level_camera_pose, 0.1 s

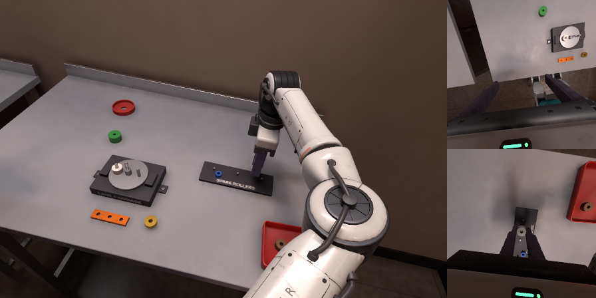R 146 530 453, 0 100 1, -21 1 -98, 25. L -472 324 362, 0 100 0, 98 0 -21, 128. Base. Camera 1470, 7 72 69, 99 -10 0
R536633363500600501479501402025 L382581341500600500598500479128 B500500500

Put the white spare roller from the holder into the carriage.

R527628362500600501479501402016
